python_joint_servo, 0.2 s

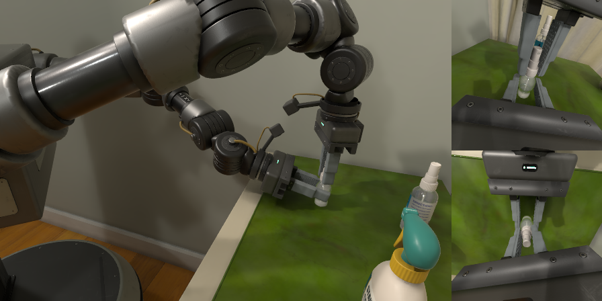R joints 117 18 -129 55 -81 38 148, 652 -313 672, 0 0 -100, 45 89 0, 21. L joints 89 -20 -112 61 -6 -35 -67, 652 -312 634, 72 -65 -24, -67 -74 0, 30. Torso joints 320. Camera 263 -685 964, 37 82 -44, 91 -41 1
right.servo_j([2.035, 0.306, -2.254, 0.952, -1.411, 0.667, 2.582])
right.gripper.move(0.021)
left.servo_j([1.558, -0.352, -1.954, 1.058, -0.103, -0.619, -1.163])
left.gripper.move(0.030)
torso.move(0.320)

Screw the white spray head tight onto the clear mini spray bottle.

right.servo_j([2.037, 0.311, -2.248, 0.966, -1.407, 0.653, 2.586])
right.gripper.move(0.034)
left.servo_j([1.559, -0.350, -1.955, 1.063, -0.100, -0.624, -1.163])
left.gripper.move(0.025)
